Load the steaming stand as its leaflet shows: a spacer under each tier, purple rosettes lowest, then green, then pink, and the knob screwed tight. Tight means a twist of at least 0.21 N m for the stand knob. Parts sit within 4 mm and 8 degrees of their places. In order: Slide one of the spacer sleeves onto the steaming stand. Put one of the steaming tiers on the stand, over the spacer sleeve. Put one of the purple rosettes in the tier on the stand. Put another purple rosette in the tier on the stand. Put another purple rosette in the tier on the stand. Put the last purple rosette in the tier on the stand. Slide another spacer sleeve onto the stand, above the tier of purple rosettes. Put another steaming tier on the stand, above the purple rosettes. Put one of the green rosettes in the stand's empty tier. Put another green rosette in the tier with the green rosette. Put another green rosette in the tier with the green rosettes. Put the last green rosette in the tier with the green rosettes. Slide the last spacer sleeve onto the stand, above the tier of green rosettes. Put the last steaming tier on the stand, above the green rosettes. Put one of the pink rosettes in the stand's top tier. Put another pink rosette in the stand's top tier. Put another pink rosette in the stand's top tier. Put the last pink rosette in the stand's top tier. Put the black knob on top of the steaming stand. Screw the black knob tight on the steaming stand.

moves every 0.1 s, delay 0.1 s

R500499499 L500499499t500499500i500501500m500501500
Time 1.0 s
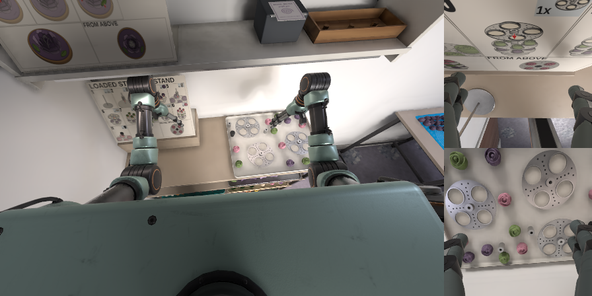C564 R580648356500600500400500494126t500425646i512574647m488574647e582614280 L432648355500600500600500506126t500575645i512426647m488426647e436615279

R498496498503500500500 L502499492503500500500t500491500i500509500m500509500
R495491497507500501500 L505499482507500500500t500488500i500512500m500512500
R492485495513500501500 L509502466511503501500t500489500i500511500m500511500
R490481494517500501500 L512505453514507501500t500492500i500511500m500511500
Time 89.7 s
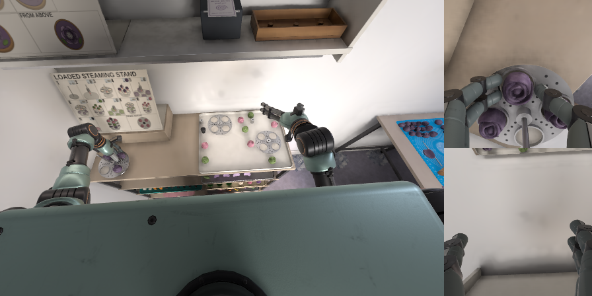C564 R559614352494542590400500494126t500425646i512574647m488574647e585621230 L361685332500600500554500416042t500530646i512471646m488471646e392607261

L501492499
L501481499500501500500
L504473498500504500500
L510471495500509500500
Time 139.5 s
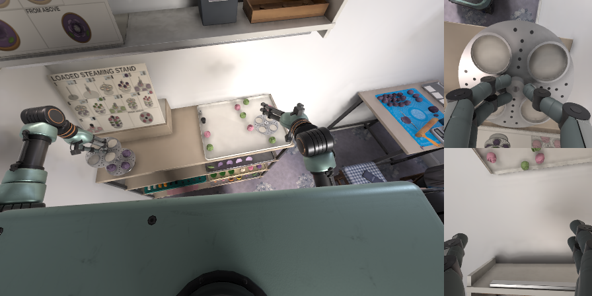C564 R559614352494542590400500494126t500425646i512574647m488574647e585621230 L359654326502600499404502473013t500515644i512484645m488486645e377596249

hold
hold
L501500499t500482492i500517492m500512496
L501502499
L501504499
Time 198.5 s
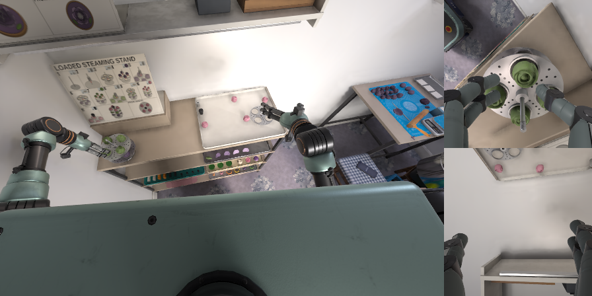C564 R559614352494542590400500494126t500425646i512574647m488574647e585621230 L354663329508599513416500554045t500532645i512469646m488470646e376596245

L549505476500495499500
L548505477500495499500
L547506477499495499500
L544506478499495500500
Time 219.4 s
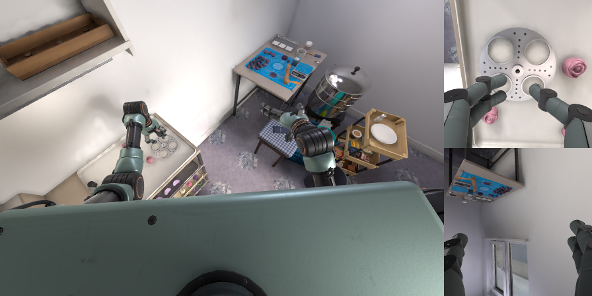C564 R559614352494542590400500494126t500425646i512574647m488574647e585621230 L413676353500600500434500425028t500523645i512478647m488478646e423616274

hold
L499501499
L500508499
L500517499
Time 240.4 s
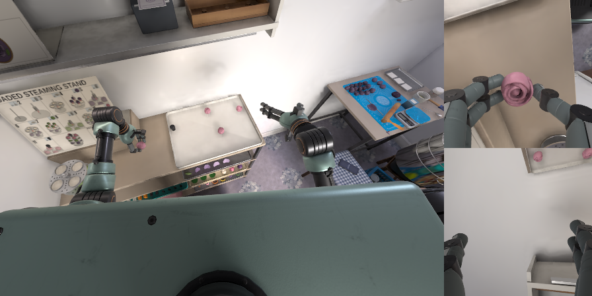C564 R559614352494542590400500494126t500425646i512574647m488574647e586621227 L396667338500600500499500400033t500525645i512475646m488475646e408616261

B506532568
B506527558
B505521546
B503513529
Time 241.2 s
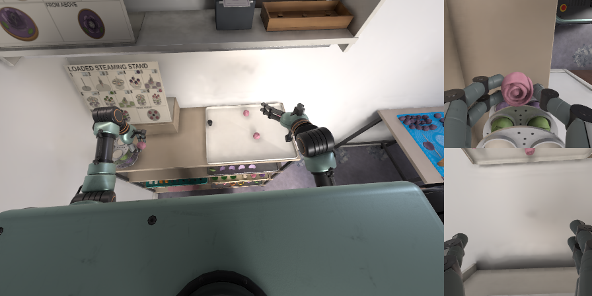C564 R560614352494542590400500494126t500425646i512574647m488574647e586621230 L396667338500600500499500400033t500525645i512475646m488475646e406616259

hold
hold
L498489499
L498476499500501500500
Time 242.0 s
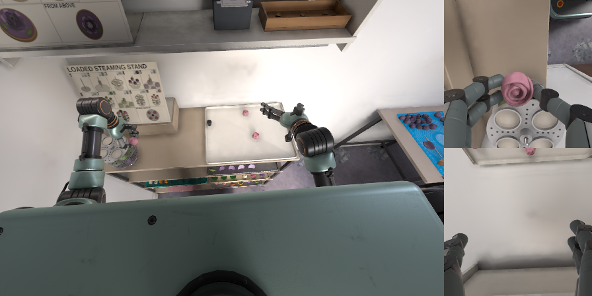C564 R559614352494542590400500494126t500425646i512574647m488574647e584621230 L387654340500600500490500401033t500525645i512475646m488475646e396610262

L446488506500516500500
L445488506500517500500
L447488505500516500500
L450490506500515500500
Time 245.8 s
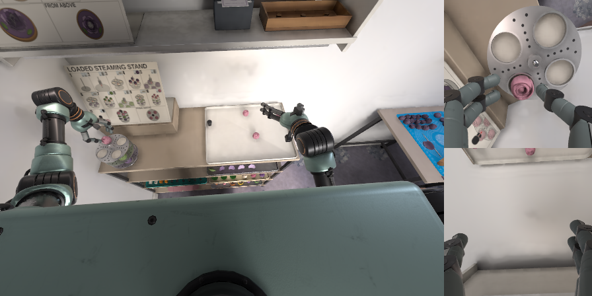C564 R559613352494542590400500494126t500425646i512574647m488574647e585621230 L361651344500600500455500411045t500532645i512469646m488470646e387599269

L550502497
L544502497500499500500
L533501498
L520500498
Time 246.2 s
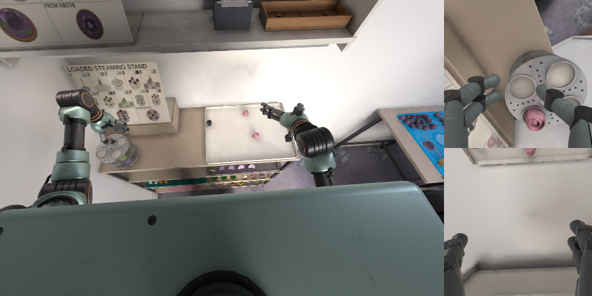C564 R559614352494542590400500494126t500425646i512574647m488574647e585621230 L380652343499600500455500410045t500532645i512469646m488470646e394607265

L509500499500500499500
hold
hold
hold
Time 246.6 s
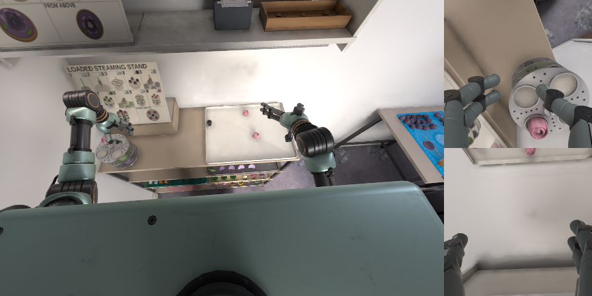C564 R559614352494542590400500494126t500425646i512574647m488574647e585621230 L383653343500600500455500410045t500532645i512469646m488470646e396608265

B500498497
B499494490
B499488478
B498482466
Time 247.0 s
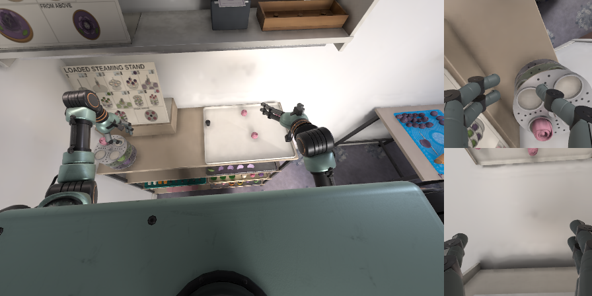C564 R560613352495542590400500494126t500425646i512574647m488574647e586621230 L383653343501600500455500410045t500532645i512469646m488470646e397608265

B498477454
B497471444
B496467436
L501498498 B495463429
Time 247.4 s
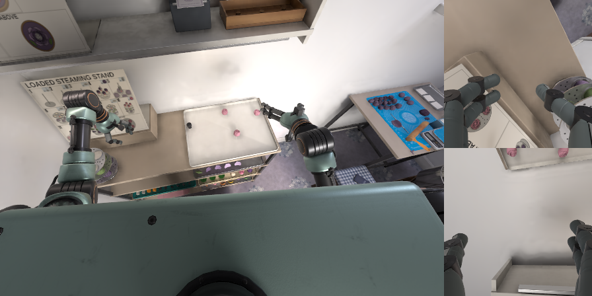C564 R560614352494542590400500494126t500425646i512574647m488574647e584621232 L383653343500600500455500411045t500532645i512469646m488470646e394608263

B494461423
B494458418
B494458417
B494458418
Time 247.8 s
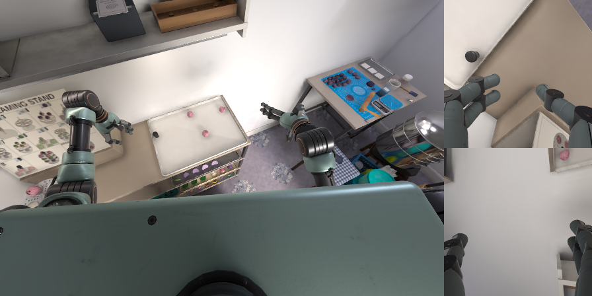C564 R559613352494542590400500494126t500425646i512574647m488574647e583621232 L383653342500600500455500410045t500532645i512469646m488470646e392608261

B494459421
B494460423
B495464430
B496469438
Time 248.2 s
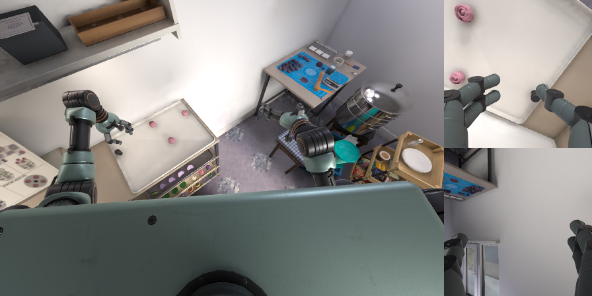C564 R559614352494542590400500494126t500425646i512574647m488574647e583621231 L382652342500600500455500410045t500532645i512469646m488469646e392608262

B497473447
B497478456
B498484468
B499490480
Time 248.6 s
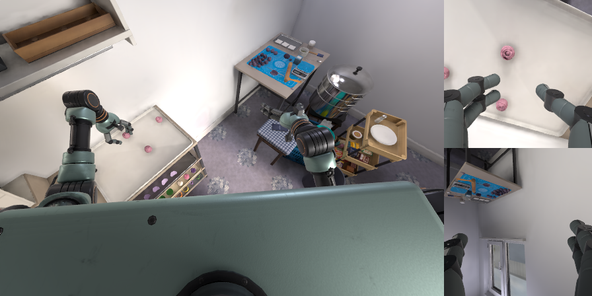C564 R559614352494542590400500494126t500425646i512574647m488574647e584621230 L382652342500600500455500410045t500532645i512469646m488469646e394608265

hold
hold
hold
hold
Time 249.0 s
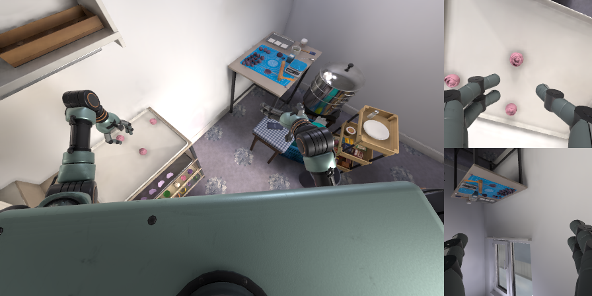C564 R559614352494542590400500494126t500425646i512574647m488574647e585621230 L382652342500600500455500410045t500532645i512469646m488469646e395608265

hold
hold
L502500499t500501500i500499500m500499500
L502509499t500506500i500494500m500494500
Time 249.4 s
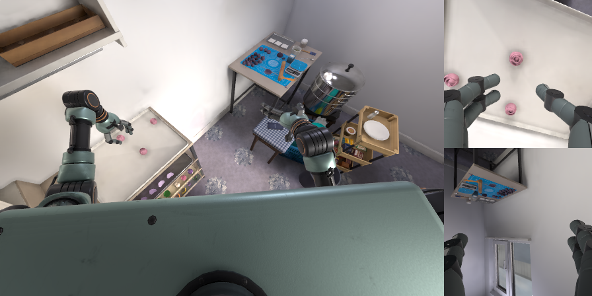C564 R559614352494542590400500494126t500425646i512574647m488574647e585621230 L383652342500600500455500410045t500532645i512469646m488469646e395608265

L502521499
L502533500m500495500
L503541501500501500500
L504544501
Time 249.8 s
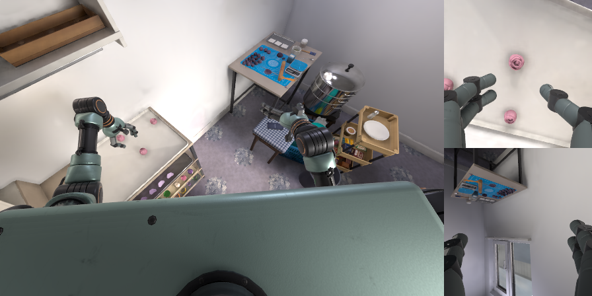C564 R559614352494542590400500494126t500425646i512574647m488574647e585621230 L383665343500600499455500411056t500537645i512464646m488464646e400611265

L504544501
L504544500
L503540500501501501500
L502536499
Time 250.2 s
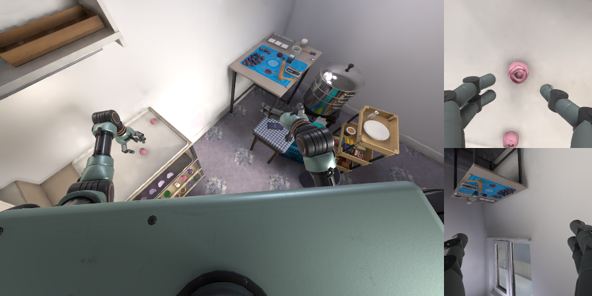C564 R559614352494542590400500494126t500425646i512574647m488574647e585621230 L385684343500600499454500411057t500537645i512464646m488464646e406613268

L501529499
L500521499
L500516499
L501508499
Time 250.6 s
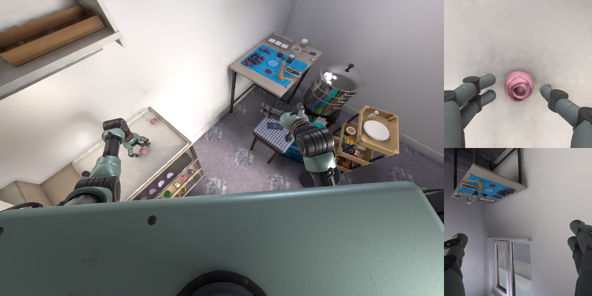C564 R559614352494542590400500494126t500425646i512574647m488574647e585621230 L385693343500600500454500411057t500537645i512464646m488463646e408613270

hold
L500499499
hold
Lt500496500i500504500m500504500
Lt500488500i500512500m500512500
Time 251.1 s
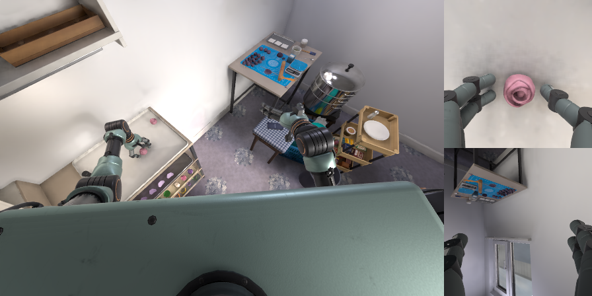C564 R559614352494542590400500494126t500425646i512574647m488574647e585621230 L385695343500600500454500411057t500537645i512464646m488464646e408613271

hold
Li500507500m500507500
hold
Lt500493498i500504499m500505499
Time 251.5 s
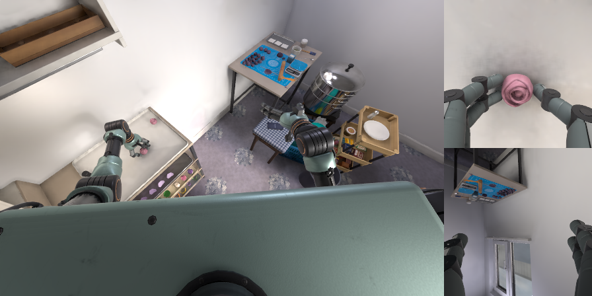C564 R559614352494542590400500494126t500425646i512574647m488574647e585621230 L385695343500600500454500411036t500527645i512474646m488473647e408613271

L500497499t500495498i500503499
L500487499t500496499
L500476498500499500500t500495499i500504500m500506499
L498465493500498500500t500494499m500507499
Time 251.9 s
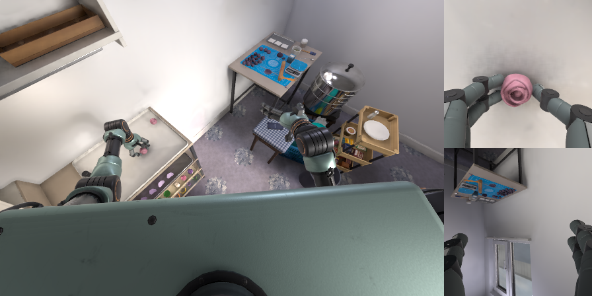C564 R559614352494542590400500494126t500425646i512574647m488574647e585621230 L385692343500600500454500411034t500526645i512475646m488474646e407613269

L494459487500496500500i500505499
L488455478500492500500t500493498m500507498
L485459473500490499500t500492498i500506498
L486465475500491499500t500490497m500508497
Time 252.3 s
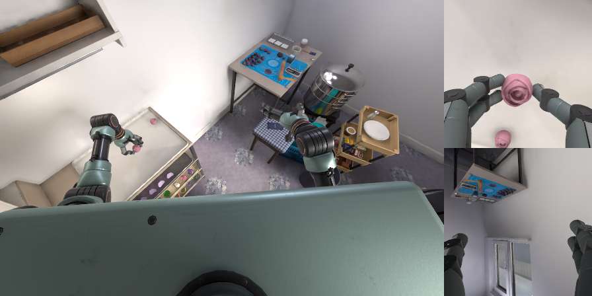C564 R559614352494542590400500494126t500425646i512574647m488574647e585621230 L381675337499600501462500408033t500526645i512476646m488475647e397612257

L490475482499493499500i500506498m500508498
L495486490t500489497i500507499m500509498
hold
L501499499500500500500t500491498i500505499m500508499
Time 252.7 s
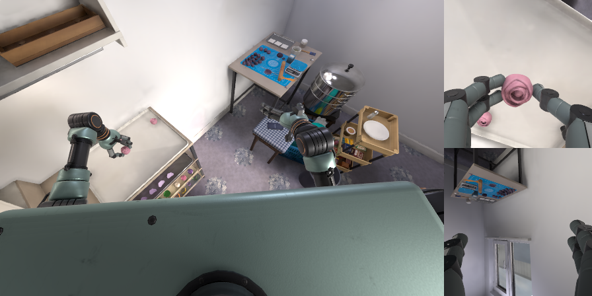C564 R559613352494542590400500494126t500425646i512574647m488574647e585621230 L378667331500600500469500405032t500525645i512476646m488475646e392609253

Li500506498m500508498
Lt500493498i500505498m500507498
Li500504499
hold
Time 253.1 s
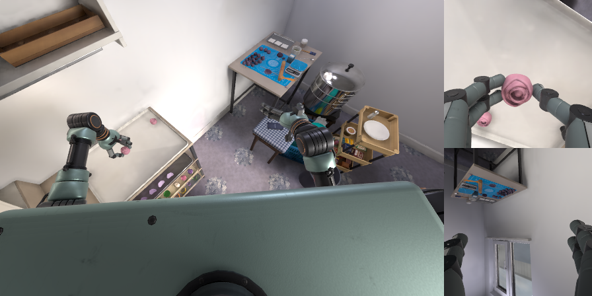C564 R559614352494542590400500494126t500425646i512574647m488574647e585621230 L378667331500600500469500405033t500525645i512476646m488475647e391609253

L500499500
L499499500
hold
hold
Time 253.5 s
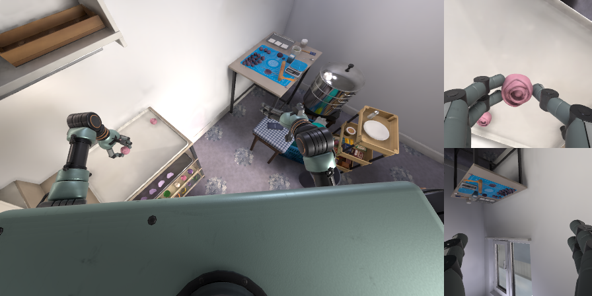C564 R559614352494542590400500494126t500425646i512574647m488574647e585621230 L377667331500600500469500405033t500525645i512476646m488475646e391609253

hold
B500501503
B500504510
B499508522
B498513534
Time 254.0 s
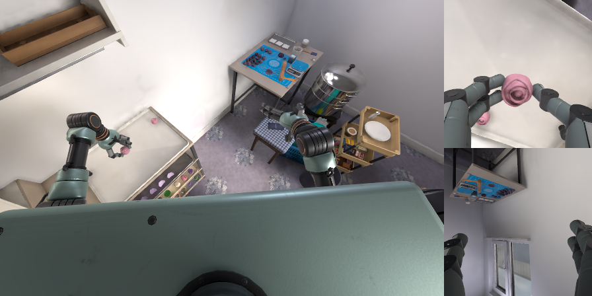C564 R559614352494542590400500494126t500425646i512574647m488574647e583621231 L377667331500600500469500405033t500525645i512476646m488475646e390609252

B498517547
B498521556
B497524565
B496526571
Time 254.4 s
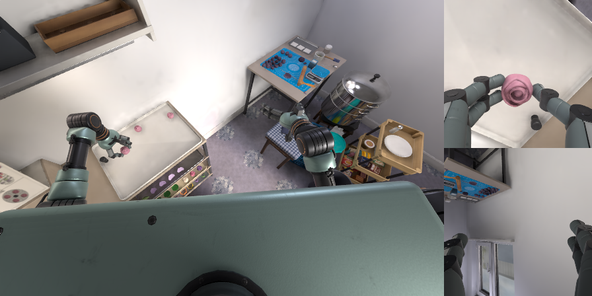C564 R559614352494542590400500494126t500425646i512574647m488574647e583621232 L377667331500600500469500405033t500525645i512476646m488475646e389609250

B496528578
B496529580
B495530583
B495531583
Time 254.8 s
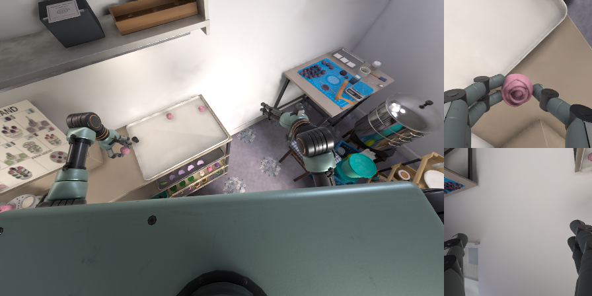C564 R559614352494542590400500494126t500425646i512574647m488574647e585621230 L377667331500600500469500405033t500525645i512476646m488475646e391609253

B496529579
B496528576
B496525569
B497522560
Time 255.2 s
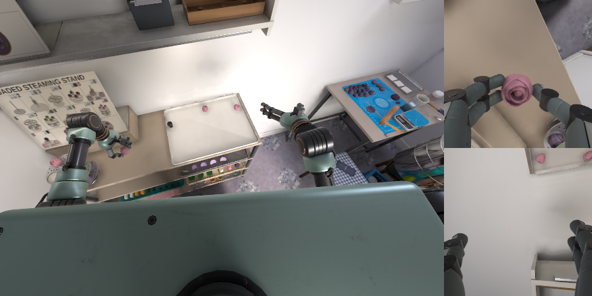C564 R559613352495542590400500494126t500425646i512574647m488574647e584621231 L378667331500600500469500405033t500525645i512476646m488475646e390609250

B498518551
L503498499 B498514541
B499511530
B499506517
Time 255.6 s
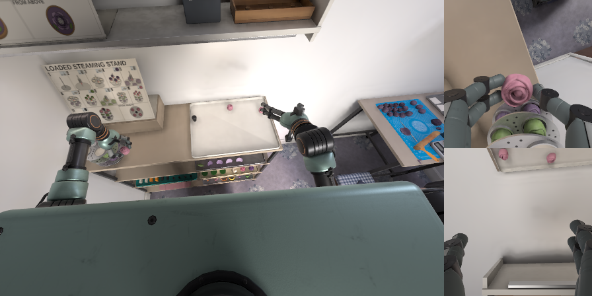C564 R560613352495542590400500494126t500425646i512574647m488574647e585621231 L378667331500600500469500405033t500525645i512476646m488475646e391609252

hold
hold
hold
hold
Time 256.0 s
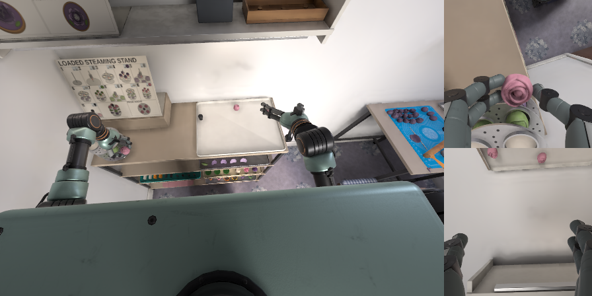C564 R560614352494542590400500494126t500425646i512574647m488574647e586621230 L378667331500600500469500405033t500525645i512476646m488475646e392609253

hold
hold
L492492500500499500500
L484483502500497500500
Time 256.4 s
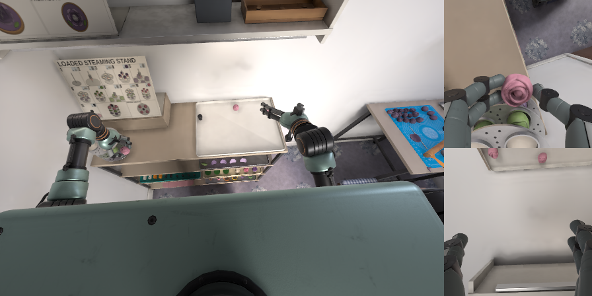C564 R559614352494542590400500494126t500425646i512574647m488574647e585621230 L377667331500600500469500405033t500525645i512476646m488475646e391609253

L474474504500496500500
L468469505500495500500
L464465506500495500500
L464468506500494500500
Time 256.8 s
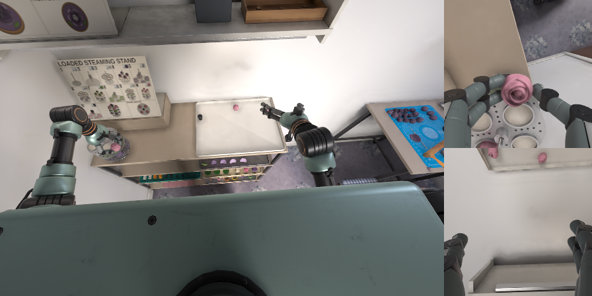C564 R559614352494542590400500494126t500425646i512574647m488574647e585621230 L366656334500600500475500403033t500525645i512476646m488475646e383601257

L473489503500496500500
L483510502500497500500
L493521500
L499521500
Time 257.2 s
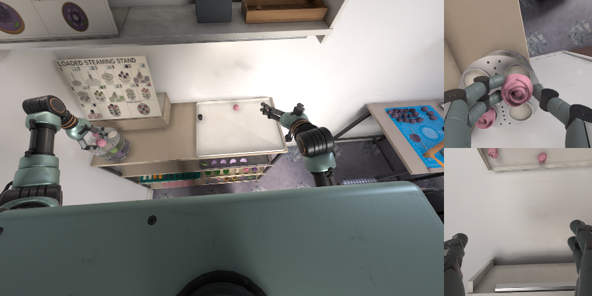C564 R559614352494542590400500494126t500425646i512574647m488574647e585621230 L356655336501600499480500402033t500525645i512476646m488475646e383598261

L501517499t500492498i500506499
L501512499
hold
L501501499
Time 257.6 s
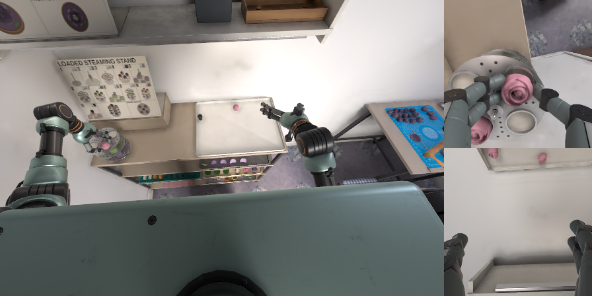C564 R559614352494542590400500494126t500425646i512574647m488574647e585621230 L355661336501600499480500402033t500525645i512476646m488475646e385600262

hold
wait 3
L502499499
hold
hold
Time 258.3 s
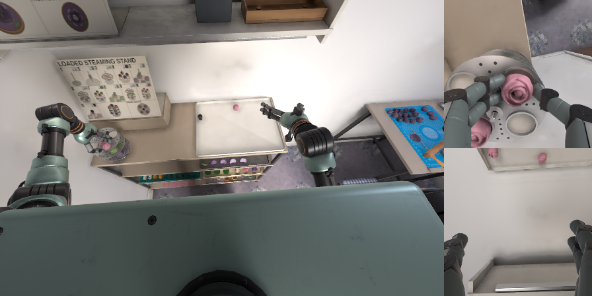C564 R559614352494542590400500494126t500425646i512574647m488574647e585621230 L355662336500600500480500402033t500525645i512476646m488475646e385600262

hold
Lt500496499i500503499m500504499
Lt500500499i500501500m500501500
Lt500501500i500498500m500498500
Lt500502500i500497500m500497500
Lt500503500i500495500m500495500
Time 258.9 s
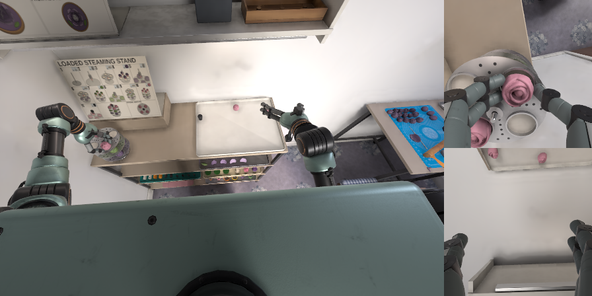C564 R559614352494542590400500494126t500425646i512574647m488574647e585621230 L356662336500600500480500402036t500528645i512475646m488473646e385600262

Lt500505500i500494500m500495500
Lt500504500i500494500m500497500
Lt500502500i500497500
L502492499
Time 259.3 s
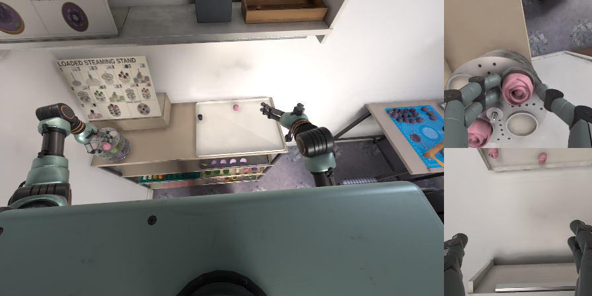C564 R559614352494542590400500494126t500425646i512574647m488574647e585621230 L356662336500600500480500402046t500532645i512469646m488469646e385600262

L503480498
L509473497
L520474495
L530483491500498500500
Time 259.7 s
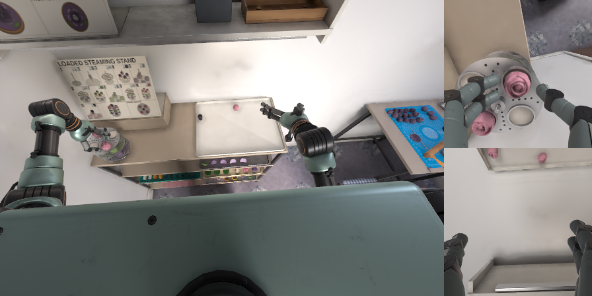C564 R559614352494542590400500494126t500425646i512574647m488574647e585621230 L359653335500600500480500402046t500532645i512469646m488469646e383599259

L536496486500496500500
L531513481500491500500
L522530477500486500500
L512537477500484499500
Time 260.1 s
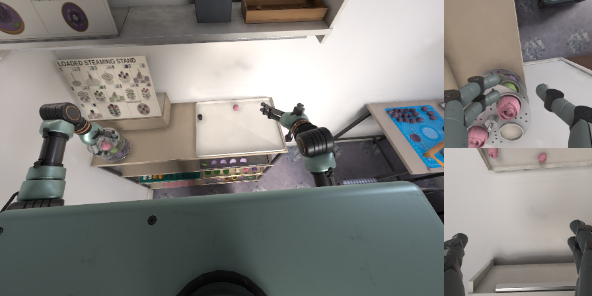C564 R559614352494542590400500494126t500425646i512574647m488574647e585621230 L371658328499600500492500400046t500532645i512469646m488469646e383603249

L507532481500487499500
L504520487500491500500
L502508494
L501501499501499500500
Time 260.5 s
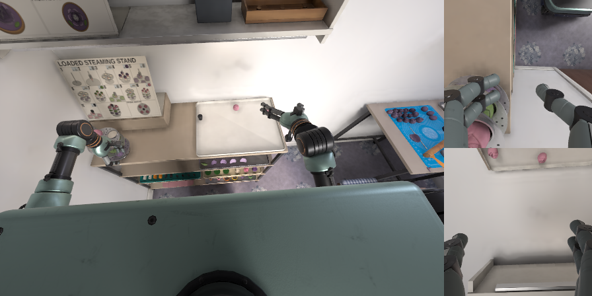C564 R559614352494542590400500494126t500425646i512574647m488574647e585621230 L373667323500600500506500400046t500532645i512469646m488469646e385605244

hold
hold
hold
B501499498
B504497490
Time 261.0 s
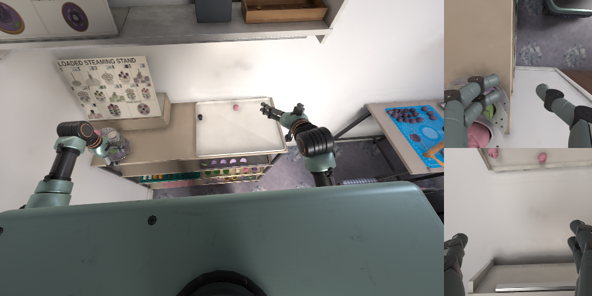C564 R559614352494542590400500494126t500425646i512574647m488574647e585621230 L373667323500600500506500400046t500532645i512469646m488469646e384605244

B508493478
B512488466
L503498501 B516484455
B520481445
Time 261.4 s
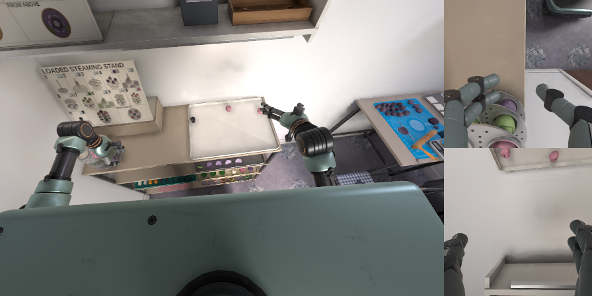C564 R560613353495542590400500494126t500425646i512574647m488574647e586621231 L373668323500600500506500400046t500532645i512469646m488469646e385605245

B523478436
B525475429
B527473423
B528471419
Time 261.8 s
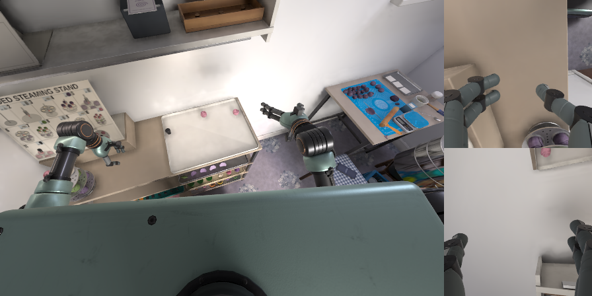C564 R559614352494542590400500494126t500425646i512574647m488574647e586621230 L373667323500600500506500400046t500532645i512469646m488469646e385605244

B529470417
B529470416
B528472420
B527472421
